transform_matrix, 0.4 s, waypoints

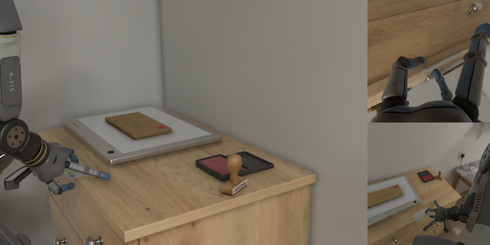R 270 146 0, 13 73 -67, 2 68 74, 27, tips 0 -20 123, 95 0 110, 0 20 123, -96 0 109. Camera 765 -675 385, -26 92 -28, 96 26 -3
matrix: -0.991 0.018 0.130 0.270 0.108 0.676 0.729 0.146 -0.075 0.737 -0.672 0.000; gripper: 0.027; thumb: 0.000 -0.020 0.123; index: 0.095 0.000 0.110; middle: 0.000 0.020 0.123; ring: -0.096 0.000 0.109

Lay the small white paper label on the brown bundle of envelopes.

matrix: -0.991 0.018 0.131 0.270 0.109 0.676 0.729 0.146 -0.076 0.736 -0.672 0.000; gripper: 0.011; thumb: 0.000 -0.012 0.123; index: 0.097 0.000 0.109; middle: 0.000 0.011 0.124; ring: -0.097 0.000 0.108
